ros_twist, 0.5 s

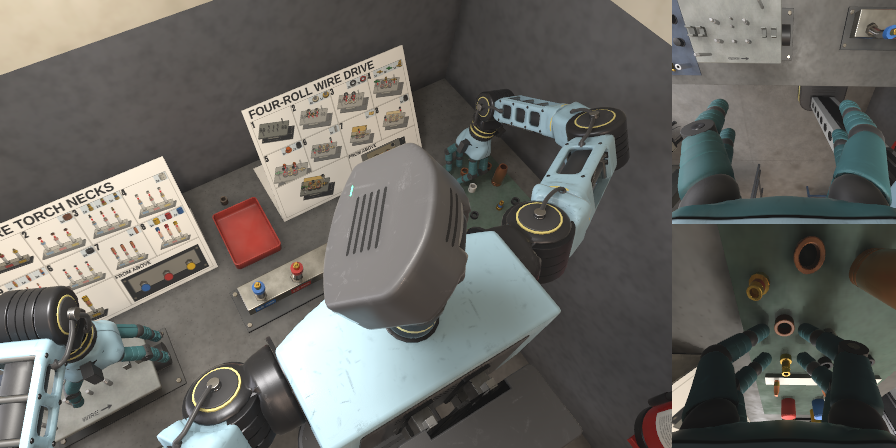R 434 -474 23, -1 21 -98, -100 -4 0, 29, tips 19 -23 131, 19 22 131, -19 23 131, -19 -23 131. L 244 373 333, 0 0 -100, 0 -100 0, 112, tips 19 66 131, 19 -66 131, -19 -66 131, -19 66 131. Base. Camera -88 165 1079, 45 -23 -86, -49 -87 -2

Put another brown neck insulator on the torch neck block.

right_twist: {linear: {x: -0.002, y: -0.001, z: -0.005}, angular: {x: 0.00, y: 0.00, z: 0.00}}
right_gripper: {position: 0.027}
right_thumb: {thumb_x: 0.000, thumb_y: 0.005, thumb_z: 0.000}
right_index: {index_x: 0.000, index_y: -0.005, index_z: 0.001}
right_middle: {middle_x: 0.000, middle_y: -0.005, middle_z: 0.000}
right_ring: {ring_x: 0.000, ring_y: 0.007, ring_z: 0.001}
left_twist: {linear: {x: 0.000, y: 0.000, z: 0.000}, angular: {x: 0.00, y: 0.00, z: 0.00}}
left_gripper: {position: 0.112}
left_thumb: {thumb_x: 0.000, thumb_y: 0.000, thumb_z: 0.000}
left_index: {index_x: 0.000, index_y: 0.000, index_z: 0.000}
left_middle: {middle_x: 0.000, middle_y: 0.000, middle_z: 0.000}
left_ring: {ring_x: 0.000, ring_y: 0.000, ring_z: 0.000}
cmd_vel: {linear: {x: 0.000, y: 0.000}, angular: {z: 0.000}}
